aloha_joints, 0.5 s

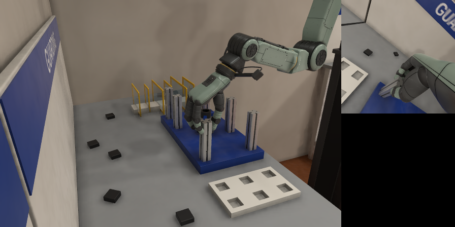R joints -18 12 97 -8 -73 12, 633 171 153, 0 -2 -100, 99 11 0, 25, tips 20 33 149, 27 77 150, 5 77 150, -16 71 145. Torso joints 835. Base. Camera 900 873 532, -20 -89 -41, -97 23 -4
[-0.317, 0.203, 1.695, -0.145, -1.266, 0.201, 0.21, 0.020, 0.033, 0.149, 0.027, 0.077, 0.150, 0.005, 0.077, 0.150, -0.016, 0.071, 0.145, 0.835, 0.000, 0.000, 0.000]

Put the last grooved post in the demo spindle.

[-0.317, 0.204, 1.693, -0.145, -1.267, 0.201, 0.09, 0.023, 0.054, 0.143, 0.027, 0.063, 0.146, 0.006, 0.071, 0.148, -0.016, 0.071, 0.145, 0.835, 0.000, 0.000, 0.000]
